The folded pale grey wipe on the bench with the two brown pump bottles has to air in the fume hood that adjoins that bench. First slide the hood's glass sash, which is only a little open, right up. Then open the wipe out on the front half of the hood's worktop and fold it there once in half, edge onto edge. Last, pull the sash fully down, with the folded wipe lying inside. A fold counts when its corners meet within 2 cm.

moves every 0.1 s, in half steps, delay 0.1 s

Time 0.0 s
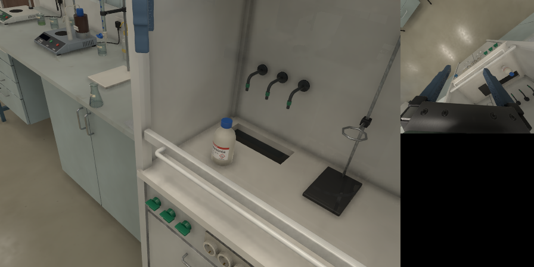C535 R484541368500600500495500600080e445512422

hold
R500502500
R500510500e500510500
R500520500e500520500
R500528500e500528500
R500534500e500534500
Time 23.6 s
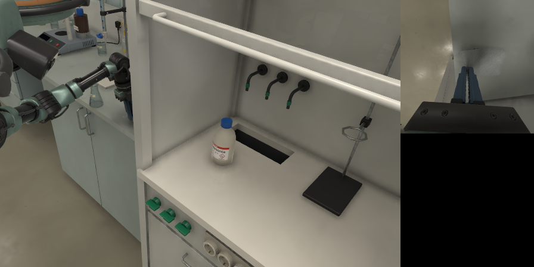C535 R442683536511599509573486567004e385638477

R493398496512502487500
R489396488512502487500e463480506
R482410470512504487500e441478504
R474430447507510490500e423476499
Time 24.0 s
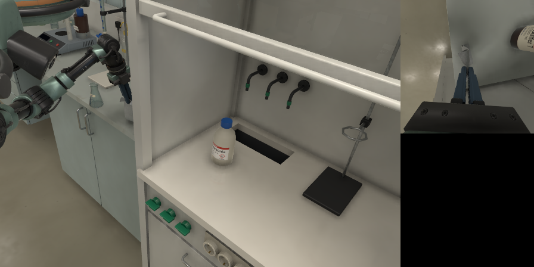C535 R441661535521596519572472564004e378635478

R468462422502516494500e415480492
R471490404497520497500e415488484
R479502392493522496500e421488479
R488504388493522496500e427480479
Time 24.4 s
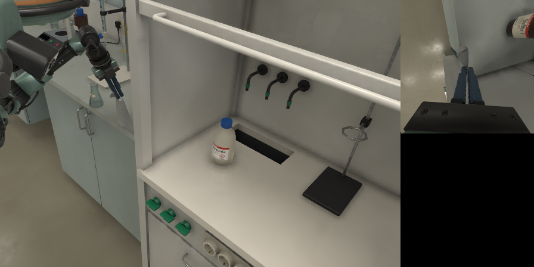C535 R435652519528594520576466555004e360631476

R497504389493522494500e445492480
R505502389492522491500e456494481
R516502388493522490500e469500485
R521502390493522488500e487518488
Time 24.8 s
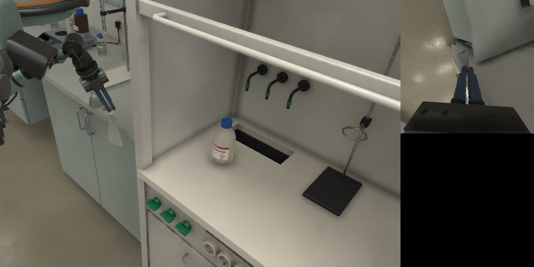C535 R433652495535593511583464543004e347629472

R529500392493522488500e498528493
R537498394496522486500
R545496396498520485500
R551496402499520483500
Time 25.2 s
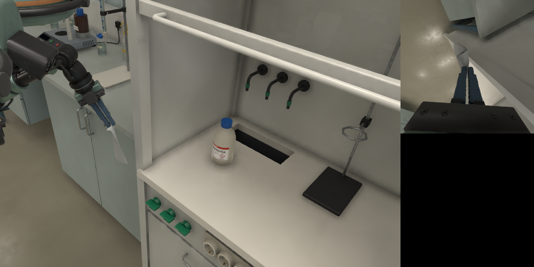C535 R439652471544590502585457531004e346633470

R560496407499520481500e538518511
R567494411502518480500e547512516
R573492419504516480500e561508520
R582492426506516479500e571506521
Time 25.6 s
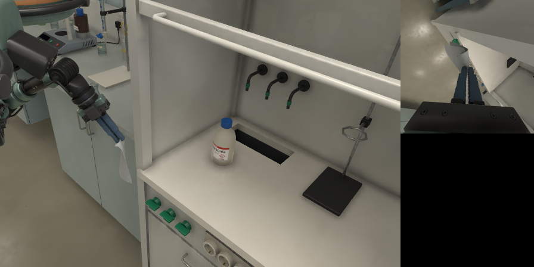C535 R452651451556583496582446519004e355637473

R591490439509514477500
R599490454510510478500
R604490472512506479500e594508504
R608490487514502479500e590510499
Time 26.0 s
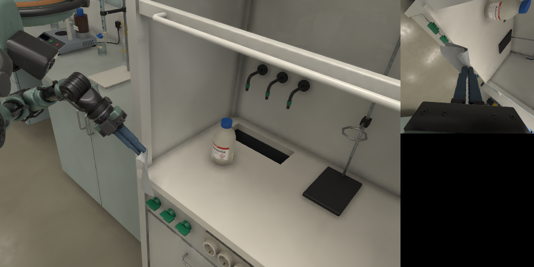C535 R471649437567574494574433507004e373637477

R609490504514496481500
R608492521513492483500
R607494533510486486500
R604496543508482488500
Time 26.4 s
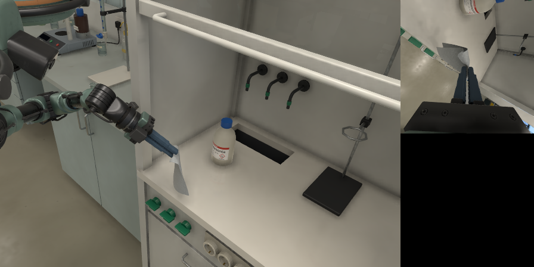C535 R495647436576564502564424501004e392637476

R602500550503476488500
R599504554499472489500
R597508553494468492500
R597512553492464493500e574492467
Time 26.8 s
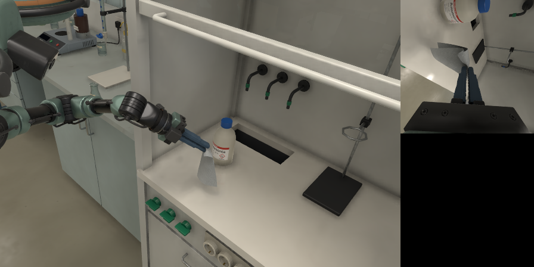C535 R517647445580558516557419509004e407637472

R597514553492464493500e573488463
R594512556493468494500e572484458
R589510561501474498500
R580508563506480500500
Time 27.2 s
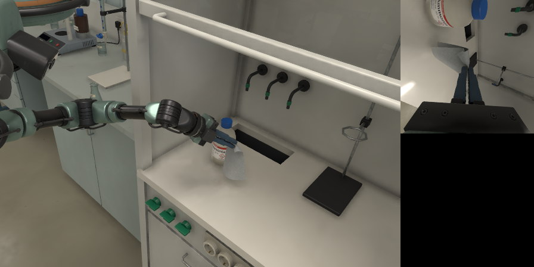C535 R539649456577556531550417527004e423634464

R558504552508488500500
R535502537508492500500
R514500523
hold
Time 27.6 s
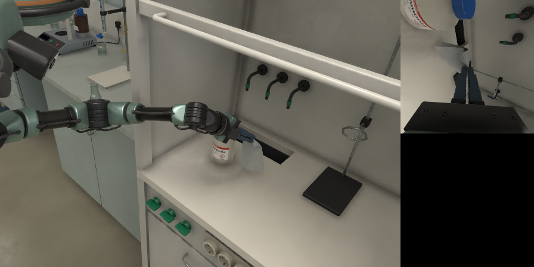C535 R552650465573555542547416528004e434630456

R499500504
hold
hold
hold
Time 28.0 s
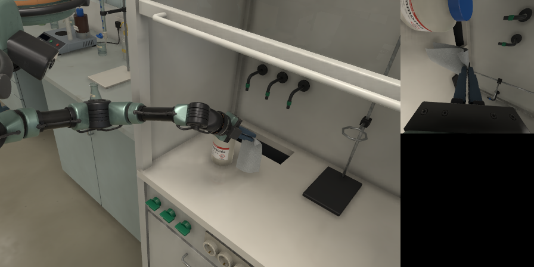C535 R553651466572554542547416527004e434630456

hold
hold
hold
hold
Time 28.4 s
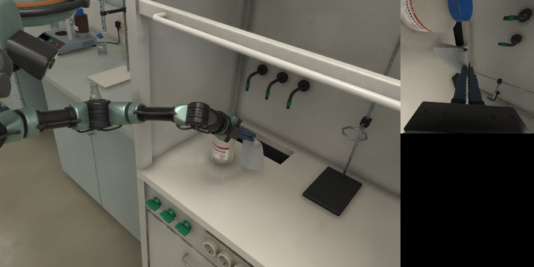C535 R553651467572554542547416527004e434630456

hold
hold
hold
hold
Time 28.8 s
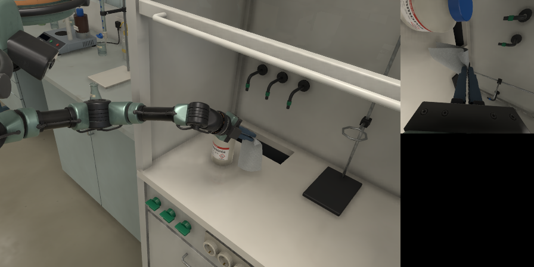C535 R553651467572554543547416527004e434630456

hold
hold
hold
hold
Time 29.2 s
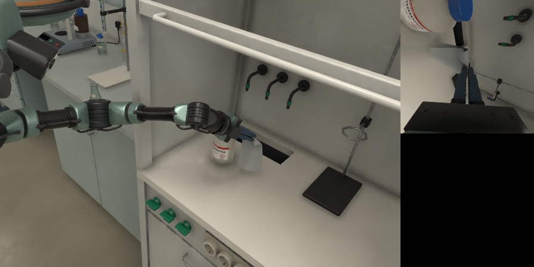C535 R553651467572554542547416527004e434630456

hold
hold
hold
hold
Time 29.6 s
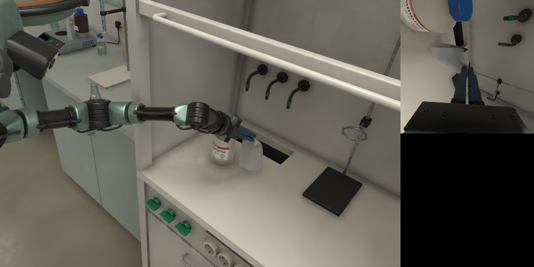C535 R553651467572554542547416527004e434630456

hold
hold
hold
hold
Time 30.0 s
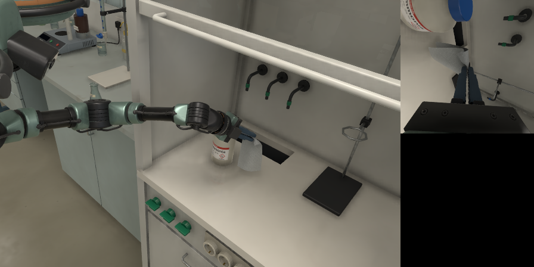C535 R553651467572554542547416527004e434630456

hold
hold
R499516502497496503500
R496534501493492508500
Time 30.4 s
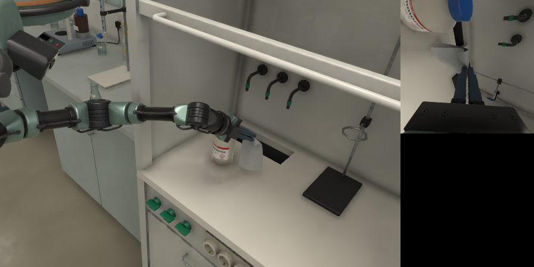C535 R553651467572554542547416527004e434630456

R487550496489492518500
R476556491487492523500
R468556480484494527500
R460552474482498528500
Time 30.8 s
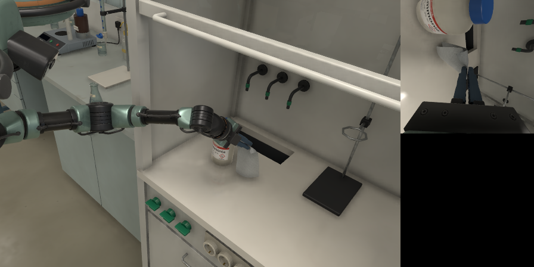C535 R550660466563565542554424536004e436631453

R460548474482500528500
R463546477482500528500e509492492
R465544475480500527500
R467542478482500528500
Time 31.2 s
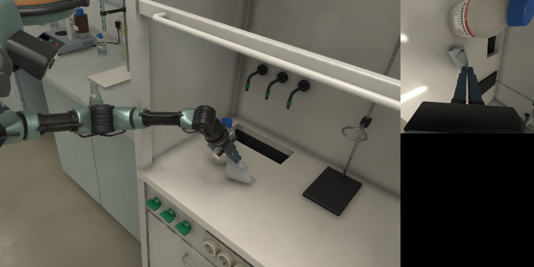C535 R541671460547582532568443546004e438631452

R469542478482500528500
R473538480482500526500
R474536482485500525500
R473534484485500525500
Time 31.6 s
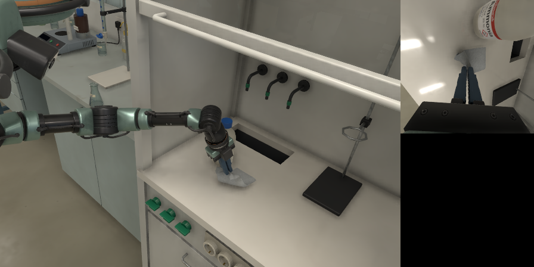C535 R535680455529594520578465552004e441629447

R472536482485500523500
R474538482486500521500
R479536486489500516500
R482530489493500510514
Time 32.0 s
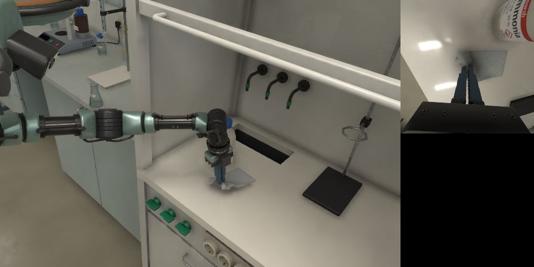C535 R529688452513599509582485555004e446628441

R490518493496500505500
hold
R500500500
hold
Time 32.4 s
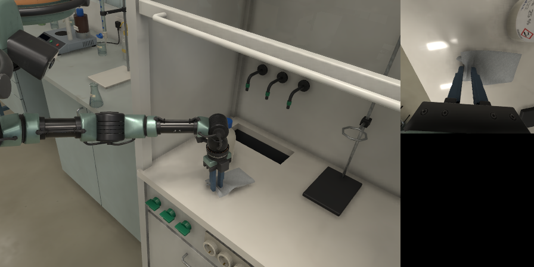C535 R526693450508600505583491556018e447628439

R493494496503500497500
R486486492507498490505
R478478490509490482500
R475470486507484477503
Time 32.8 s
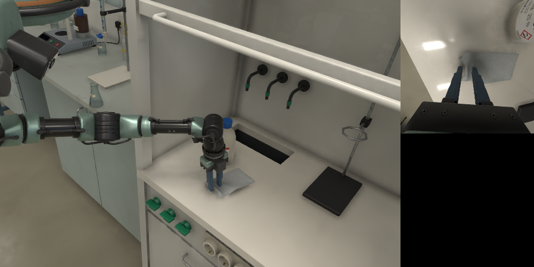C535 R524690449513599509581484556023e442632444

R484470491501470475500e454530543
R499476504493452475500e468520526
R508480515487440473500
R511480520483436472505
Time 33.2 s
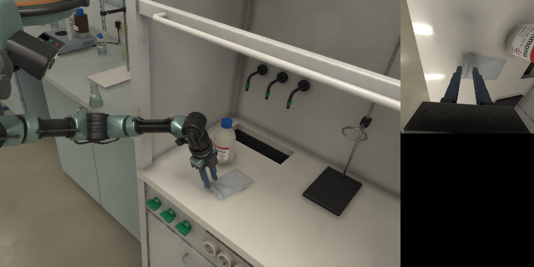C535 R522685448526595514562472573026e432640454

R511482520482436474500
R511482520484436475500
R511480520484436475500
R509480519483436472504
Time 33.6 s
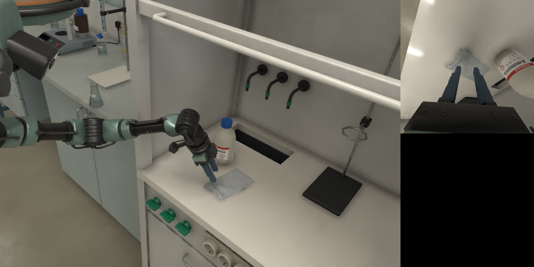C535 R524681453539590519508475597031e429645454

R507482519485438473500e493516496
R507482521486440475500
R508486517487450480500
R505492510490466485500
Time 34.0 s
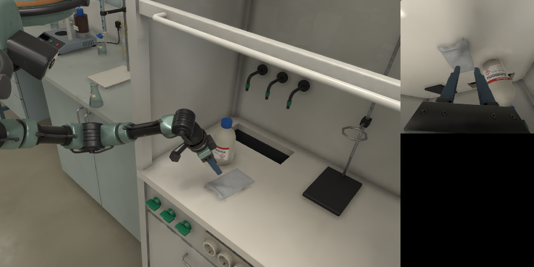C535 R526676457545585529461489592035e428649453

R502496507496482493500
hold
R499498502500498500500
R500500500
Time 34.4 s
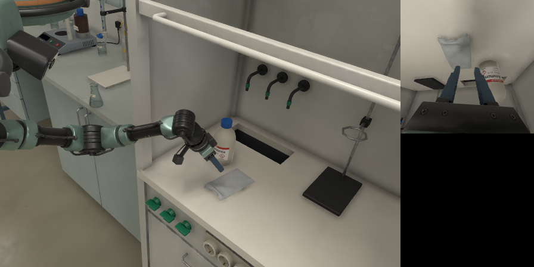C535 R526675459546583532450495586035e428650451

hold
R504506501500498500500
R507514506501494498500
R515530515503486497500
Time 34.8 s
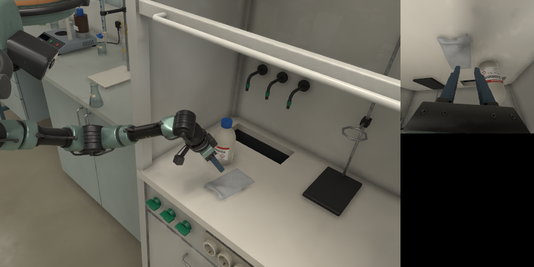C535 R527676459545583532448495585035e429650451

R524548524503478497500
R526558524503476497500
R520556518503482497500
R511544512501490498500
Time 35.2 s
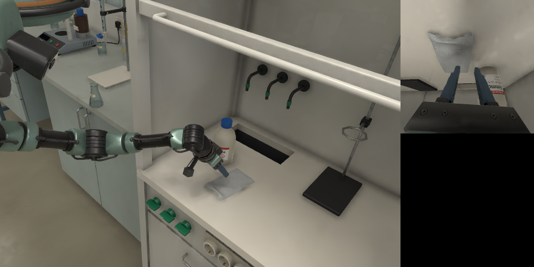C535 R532687463541581541436494577035e432651447

R505530506501496498500
R501518502
hold
hold
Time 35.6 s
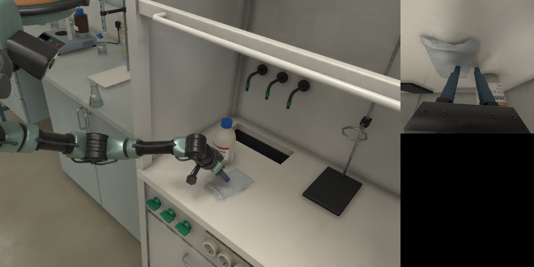C535 R533692465541581543433495574035e432652444

R500504500499500502465
hold
hold
hold
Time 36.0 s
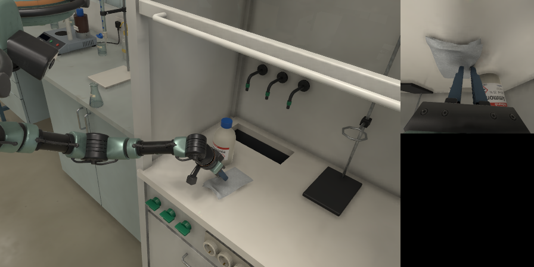C535 R533692465541581542433495574009e432652444

hold
hold
R498500499
R501492498507500506500
R503482497513500512500
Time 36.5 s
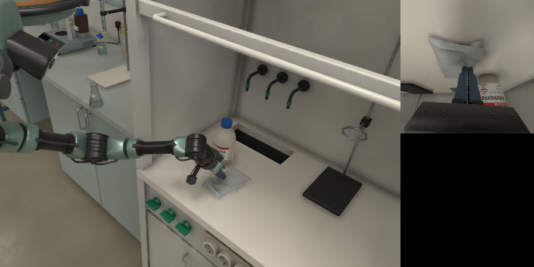C535 R532692465540581543433494574002e432652444

R506476493520500518500
R507476492525500522500
R510478488528500525500
R512480487528500525500
